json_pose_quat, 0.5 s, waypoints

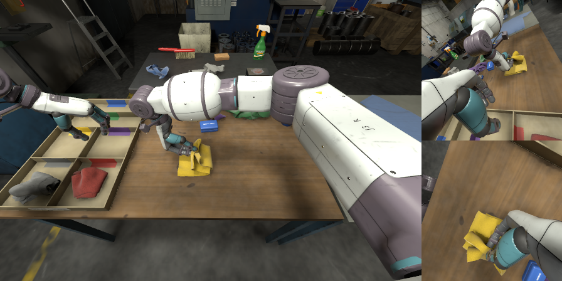R 592 77 881, -13 -87 -47, 7 46 -88, 1, tips 22 48 152, 30 70 154, 6 69 153. L 584 415 992, 0 0 -100, -51 86 0, 40, tips 21 -28 153, 30 -88 154, 6 -88 155. Base. Head 0 50. Camera 205 0 1408, 64 0 -77, 0 -100 0
{"right": {"position": [0.592, 0.077, 0.881], "rotation": [0.039, -0.065, -0.854, 0.514], "gripper": 0.001, "thumb": [0.022, 0.048, 0.152], "index": [0.030, 0.070, 0.154], "middle": [0.006, 0.069, 0.153]}, "left": {"position": [0.584, 0.415, 0.992], "rotation": [0.001, -0.266, 0.964, -0.002], "gripper": 0.040, "thumb": [0.021, -0.028, 0.153], "index": [0.030, -0.088, 0.154], "middle": [0.006, -0.088, 0.155]}, "base": [0.000, 0.000, 0.000], "head": [0.001, 0.879]}

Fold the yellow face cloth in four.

{"right": {"position": [0.592, 0.088, 0.869], "rotation": [0.042, -0.064, -0.836, 0.543], "gripper": 0.000, "thumb": [0.024, 0.072, 0.142], "index": [0.029, 0.054, 0.147], "middle": [0.006, 0.064, 0.150]}, "left": {"position": [0.585, 0.432, 0.994], "rotation": [0.001, -0.216, 0.976, -0.002]}, "head": [-0.001, 0.878]}
